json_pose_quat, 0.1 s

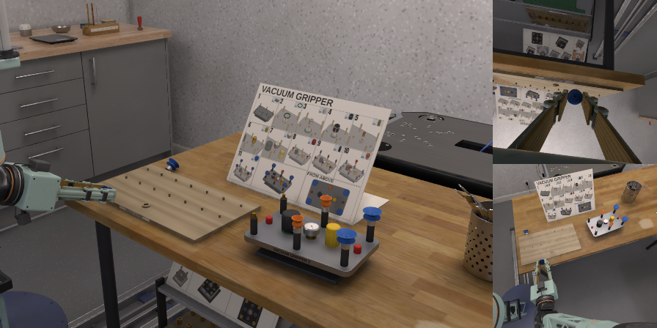R 418 196 61, -2 92 -40, -100 -2 0, 38. Base. Camera 1532 -523 650, -61 70 -37, 75 66 0
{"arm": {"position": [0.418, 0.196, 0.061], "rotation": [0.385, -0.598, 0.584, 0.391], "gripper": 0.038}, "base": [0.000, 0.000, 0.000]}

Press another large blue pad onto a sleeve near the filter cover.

{"arm": {"position": [0.422, 0.195, 0.092], "rotation": [0.378, -0.606, 0.573, 0.402], "gripper": 0.029}}
